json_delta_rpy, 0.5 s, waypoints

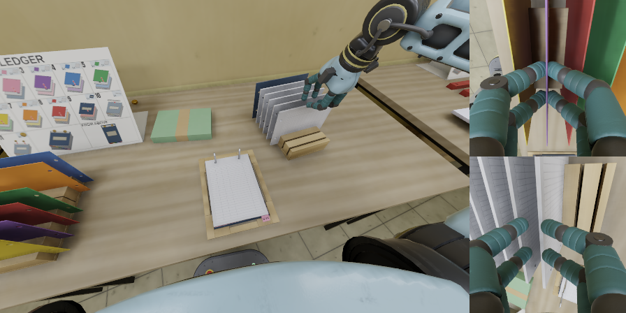R 476 -314 171, 32 5 -95, -94 -15 -32, 12, tips 19 -27 131, 19 1 127, -19 1 127, -19 -27 131. L 264 478 152, 0 0 -100, 100 4 0, 0, tips 19 5 130, 19 -7 130, -19 -6 130, -19 5 130. Base. Camera 124 -13 447, 59 -11 -80, -18 -98 0

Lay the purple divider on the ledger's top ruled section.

{"right": {"position": {"x": -0.1, "y": 0.0, "z": 0.0}, "thumb": {"thumb_x": 0.0, "thumb_y": -0.7, "thumb_z": -0.6}, "index": {"index_x": 0.0, "index_y": 0.2, "index_z": -0.8}, "middle": {"middle_x": 0.0, "middle_y": -0.1, "middle_z": 0.0}, "ring": {"ring_x": 0.0, "ring_y": 0.0, "ring_z": 0.2}}, "left": {"position": {"x": -0.8, "y": 0.2, "z": 12.5}, "thumb": {"thumb_x": 0.0, "thumb_y": -21.2, "thumb_z": -13.9}, "index": {"index_x": 0.0, "index_y": 32.8, "index_z": -23.7}, "middle": {"middle_x": 0.0, "middle_y": 32.2, "middle_z": -23.6}, "ring": {"ring_x": 0.0, "ring_y": -31.9, "ring_z": -23.7}}, "base": {"forward": -0.1, "left": 0.0, "turn_left": 0.0}}
